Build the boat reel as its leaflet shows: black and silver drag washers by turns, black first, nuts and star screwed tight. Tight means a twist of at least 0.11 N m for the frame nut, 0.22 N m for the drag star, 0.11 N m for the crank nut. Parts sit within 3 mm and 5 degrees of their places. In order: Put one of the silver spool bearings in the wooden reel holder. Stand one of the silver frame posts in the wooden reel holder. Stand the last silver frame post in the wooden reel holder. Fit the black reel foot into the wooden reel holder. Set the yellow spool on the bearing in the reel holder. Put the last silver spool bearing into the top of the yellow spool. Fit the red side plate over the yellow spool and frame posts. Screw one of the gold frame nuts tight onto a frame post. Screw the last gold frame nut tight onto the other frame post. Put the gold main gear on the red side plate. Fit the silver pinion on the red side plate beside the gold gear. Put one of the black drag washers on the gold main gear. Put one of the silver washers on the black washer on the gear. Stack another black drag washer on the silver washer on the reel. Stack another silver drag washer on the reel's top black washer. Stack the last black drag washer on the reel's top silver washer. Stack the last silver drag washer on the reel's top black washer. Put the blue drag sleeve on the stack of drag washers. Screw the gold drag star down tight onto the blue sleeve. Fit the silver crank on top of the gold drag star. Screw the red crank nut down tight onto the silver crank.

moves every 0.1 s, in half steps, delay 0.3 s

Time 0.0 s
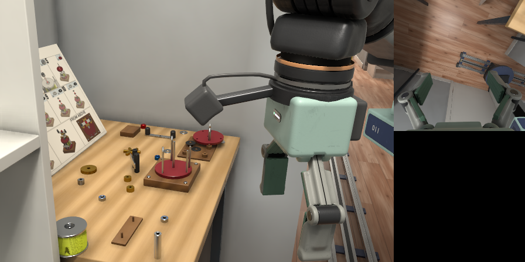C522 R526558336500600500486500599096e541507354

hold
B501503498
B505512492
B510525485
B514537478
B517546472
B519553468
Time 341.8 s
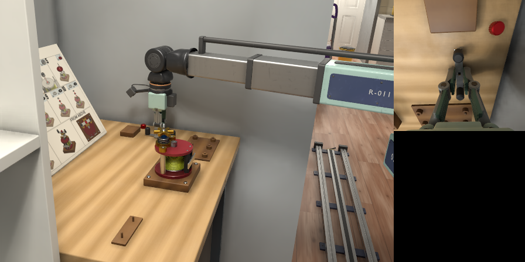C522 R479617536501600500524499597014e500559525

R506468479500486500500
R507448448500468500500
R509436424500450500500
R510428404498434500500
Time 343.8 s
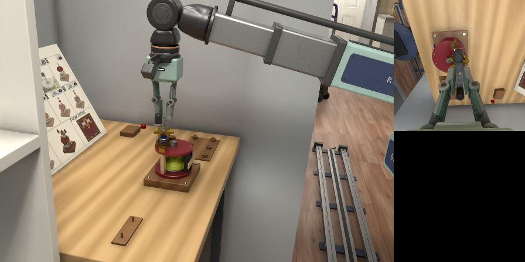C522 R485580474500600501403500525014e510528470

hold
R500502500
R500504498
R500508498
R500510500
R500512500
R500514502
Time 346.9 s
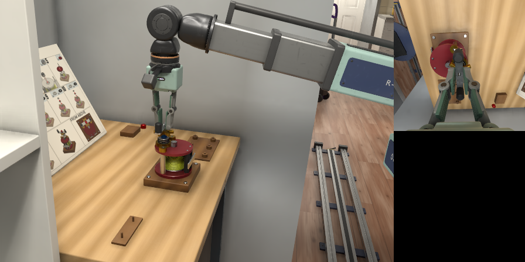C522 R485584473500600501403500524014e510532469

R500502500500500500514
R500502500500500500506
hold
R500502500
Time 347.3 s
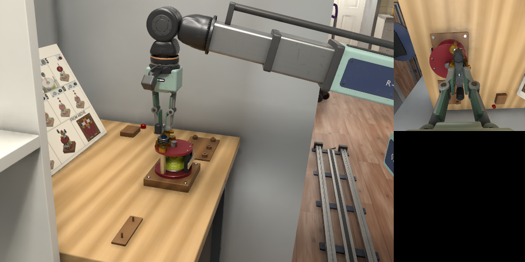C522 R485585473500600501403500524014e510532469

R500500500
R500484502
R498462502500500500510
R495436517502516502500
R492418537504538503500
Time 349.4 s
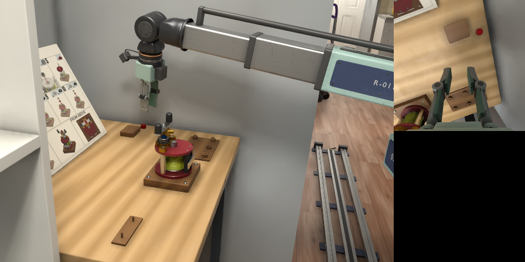C522 R470593531496598517557489581030e496540512

R486550558502550513500
R491534539501532508500
R496520522501518504500
hold
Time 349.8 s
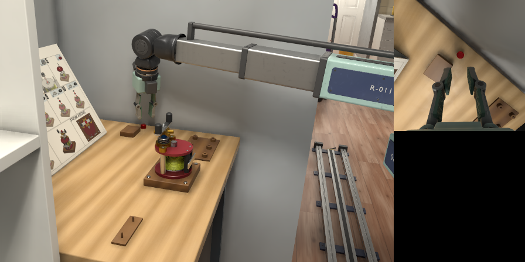C522 R465606548494597521591496542030e491551525

hold
hold
R498506498
R496512497
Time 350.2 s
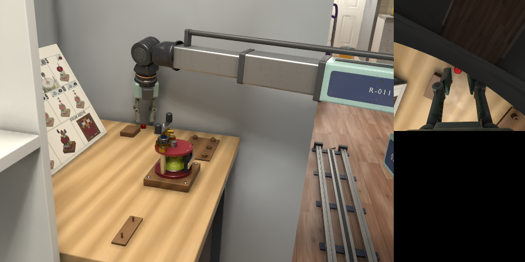C522 R464611553494597523596499527030e490555529

R494520499
R496524499
R498522500
R498514498
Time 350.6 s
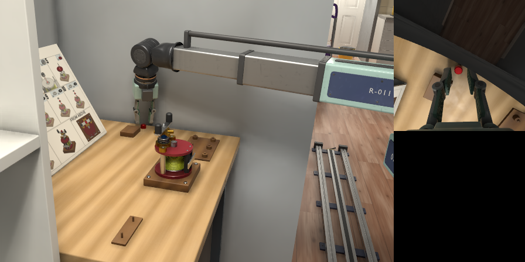C522 R464612553494597523596499527030e490556529

R500506500
R500502500500500502481
hold
hold
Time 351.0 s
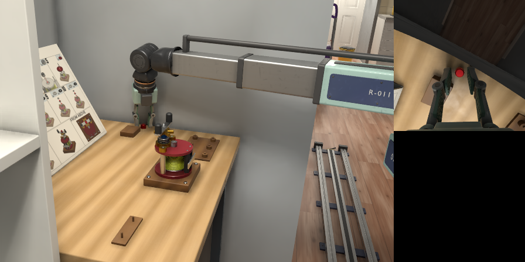C522 R463615553494597523596499528030e489560529

hold
hold
R500498500500500500493
R500494498
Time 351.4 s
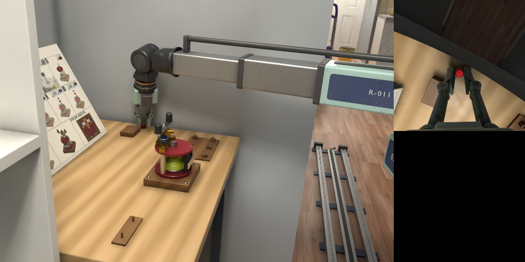C522 R464616553493597523596500527017e490560529

R501478496500498498500
R502458490498492498500
R506434475497472493500
R512418453494450489500
R522410431492428486500
R529412412490414486500
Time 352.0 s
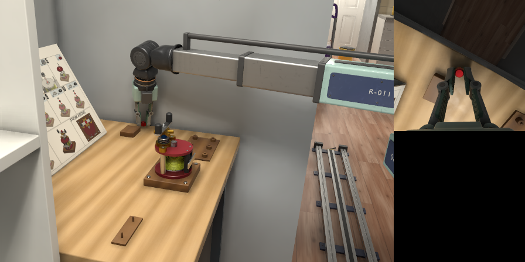C522 R464612552493597523596500529017e490557528

R536418399488402486500
R535426390488396488500
R534436388488392490500
R532444388489390494500
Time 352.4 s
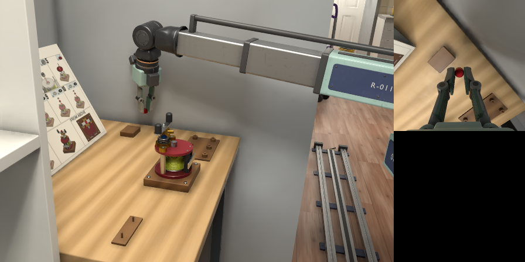C522 R467597542493598516578495563017e494543522

R530450387488388498500
R532456386488388500500
R533460380487390504500
R536462372488390508500
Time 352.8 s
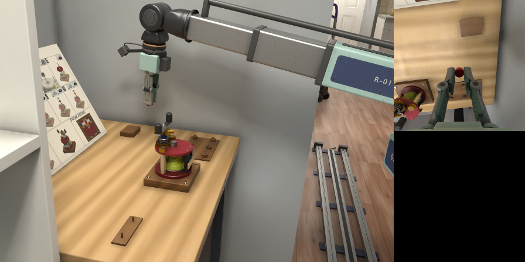C522 R473585522493600504523497597017e500532510

R537470370488392512500
R537478370489394514500
R533492380489404514500
R530504396491418515500
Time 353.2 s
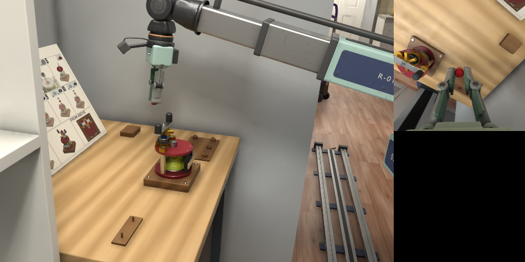C522 R479576498492599491449504586017e508525494

R523518427494444511500
R515526458495468507500
R507522483497486504500
hold
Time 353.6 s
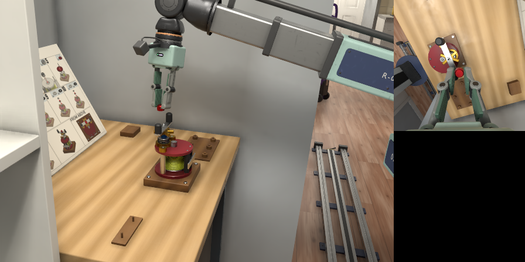C522 R484575479491598481413502550017e512525484

hold
hold
hold
R500502502
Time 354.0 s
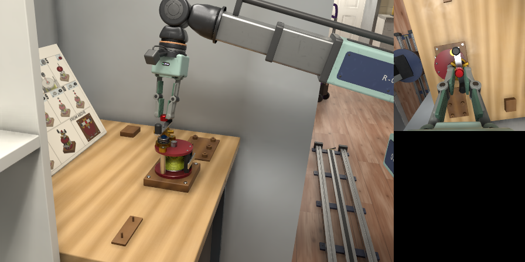C522 R486579474491597478407499536017e515528481

R500504502
R500508502
R500512500
R500514500
R500514502
R500512502
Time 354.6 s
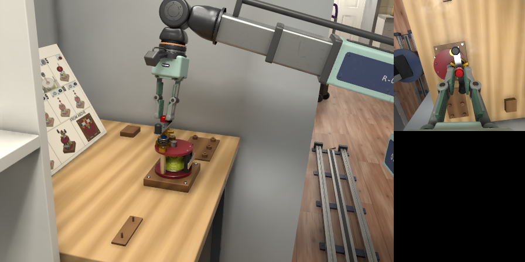C522 R486580474491597478407499537017e515529481

R500510500
hold
hold
R498504500500500500515
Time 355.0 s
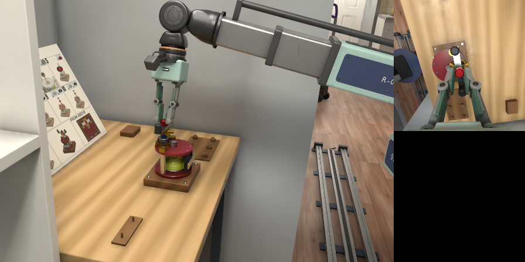C522 R486582474491597478407499537017e515531481

R498504500500500500511
hold
hold
R500500500502500498500
R500498498513500494500
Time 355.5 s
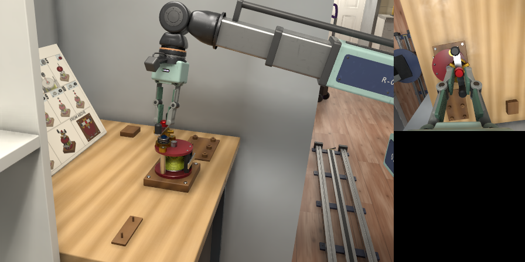C522 R486582474491597478407499537026e515531481

R499498496526500488500
R497498493535500488500
R497498493535500488500
R499500496524500492500
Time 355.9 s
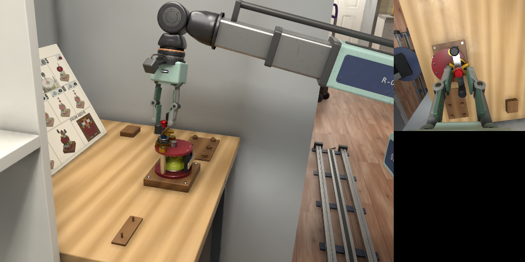C522 R485582474494599485407500536028e513531478

hold
hold
hold
R500500500500500500483
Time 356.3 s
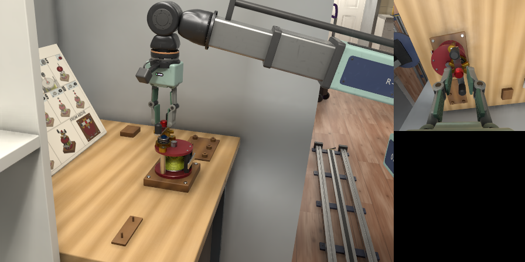C522 R485582473500600500407500536028e510530470

hold
hold
hold
hold
hold
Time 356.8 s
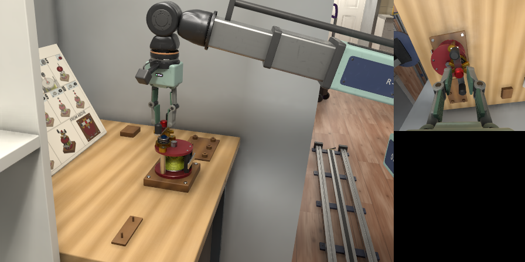C522 R485582473500600501407500536024e510530469

R498500500500500500493
hold
hold
R498500500500546500500
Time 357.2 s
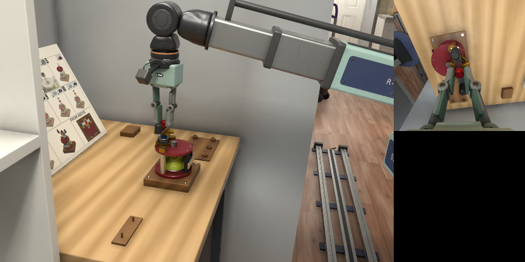C522 R485582473500600501407500536017e510530469

R498500502500594500500
R500500502500628500500
R500500500500636500500
R500500500500638500500
R500500500500638500500
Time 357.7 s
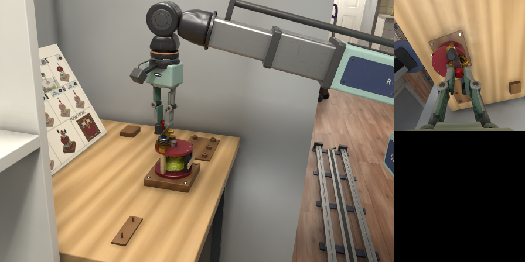C522 R485582473500600501418500557017e509530469

R500500500500638500500
R500500500500638500500
R500500500500638502500
R500500500500638502500
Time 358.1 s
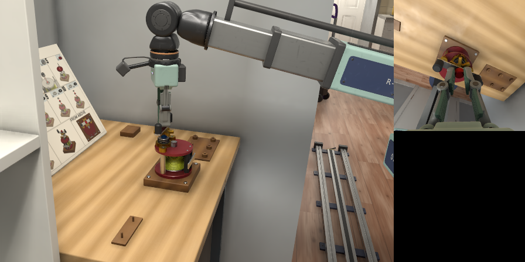C522 R486582473501600501487499599017e509530470

R500500500500636500500
R500500500500636500500
R500500500500638500500
R500500498500638500500
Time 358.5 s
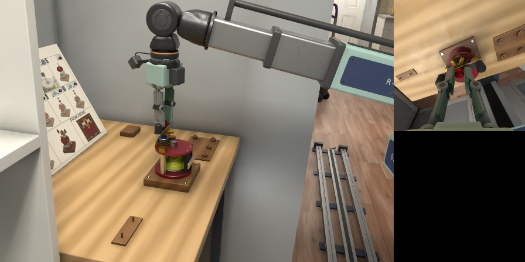C522 R486582473500600500566500575017e510530470

R498500500500638500500
R498500500500638502500
R498498500500638502500
R498498500500638500500
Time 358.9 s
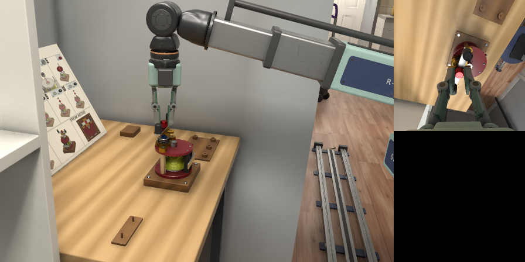C522 R486582473501600500600499501017e509530470

R498498500500638500500
R498498498500630500515
R498498498500590502508
R496496499500546502500
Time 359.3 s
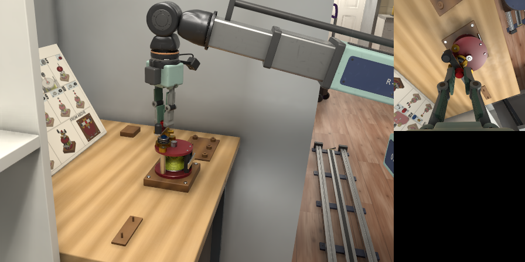C522 R485582473500600499568499426017e510530470

hold
R500500500500494500500
R502500500500452500500
R502500500500408500500
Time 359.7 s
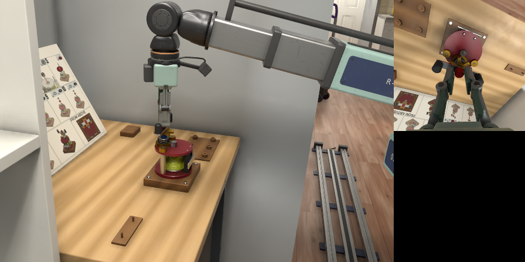C522 R485582473499600499514499401026e510530470

R500500500500376500500
R500502500500364500500
R500502500502362500500
R500500500500360500500
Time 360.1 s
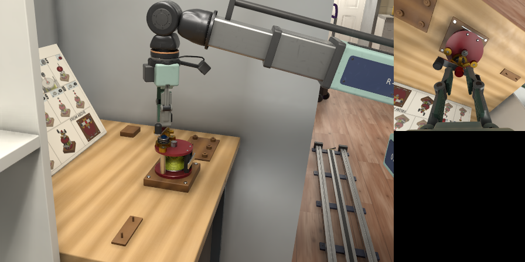C522 R485582472499600499537499407025e510530470

R500500500500360500500
R500500500500360500500
R500500500500362500500
R500500500500362500500
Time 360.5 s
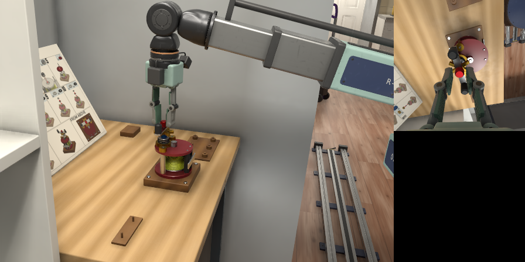C522 R485582472500600500594500465025e510530470

R500500500500360500500
R500500500500360500500
R500500500500360500500
R500500500500360500500
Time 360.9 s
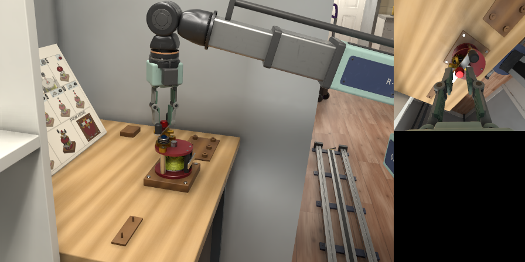C522 R486582473500600500588500547025e510530470

R500500500500360500500
R500498500500362500500
R500498500500362500500
R500498500500362500500
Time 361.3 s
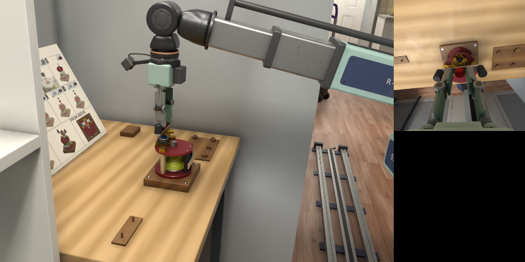C522 R486582473501600500522500598025e510530470

R500500500500360500500
R498500500500360500500
R498500500500360500500
R500500500500368500486
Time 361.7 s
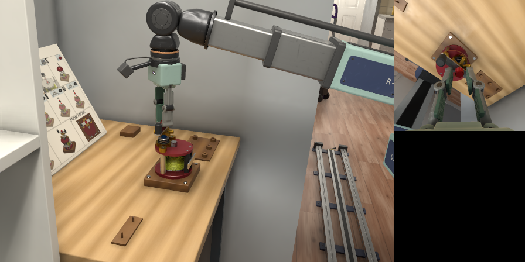C522 R485582473500600500441500581025e509530470

R500500500500408500500
hold
R500500500500486500500
hold
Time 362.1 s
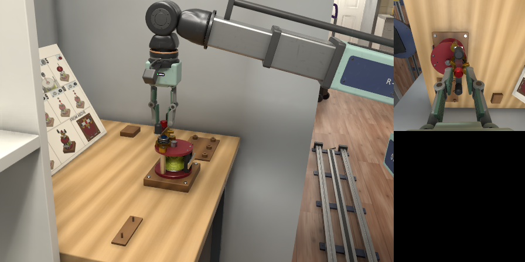C522 R485582473500600500400500510025e509530470

hold
R498500500500508502493
R498500500500548502500
R498500500500594502504
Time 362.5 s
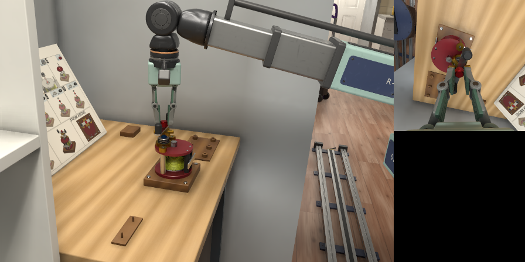C522 R485582473500600500401500489017e509530470

R498500500500626500500
R498500502500636500500
R498500502500638500500
R498500500500640500500
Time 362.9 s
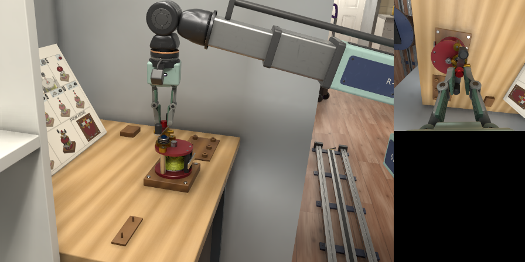C522 R485582473500600500401500514017e509530470

R498500500500640500500
R500500500500640500500
R500500500500640500500
R500500500500640500500
